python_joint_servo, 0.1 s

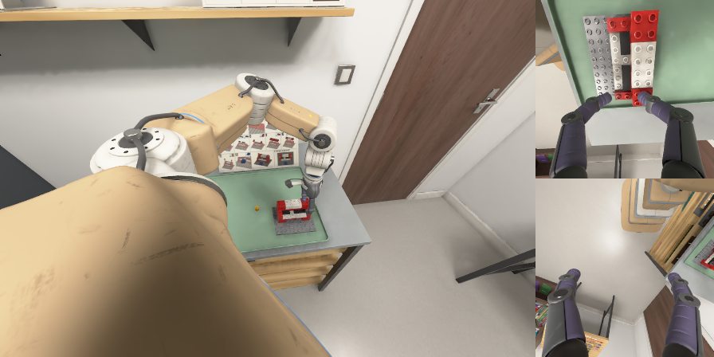R joints 150 27 -103 114 -83 54 84, 282 -200 456, 0 0 -100, 0 100 0, 126, tips 0 -74 146, 0 74 147. L joints 88 42 -110 92 -68 -3 23, 395 330 94, 1 0 -100, 45 89 0, 38, tips 0 27 145, 0 -27 146. Torso joints 600. Base. Head 58 46. Camera 60 69 651, 37 59 -72, 84 -54 0
right.servo_j([2.611, 0.468, -1.794, 1.986, -1.456, 0.942, 1.466])
right.gripper.move(0.126)
right.move_thumb(0.000, -0.074, 0.146)
right.move_index(0.000, 0.074, 0.147)
left.servo_j([1.536, 0.739, -1.919, 1.612, -1.191, -0.052, 0.404])
left.gripper.move(0.038)
left.move_thumb(0.000, 0.027, 0.145)
left.move_index(0.000, -0.027, 0.146)
torso.move(0.600)
base.move(0.000, 0.000, 0.000)
head.move(1.006, 0.800)

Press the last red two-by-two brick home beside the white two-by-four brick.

right.servo_j([2.609, 0.467, -1.795, 1.984, -1.456, 0.941, 1.465])
left.servo_j([1.513, 0.733, -1.924, 1.590, -1.169, -0.061, 0.389])
left.move_thumb(0.000, 0.028, 0.146)
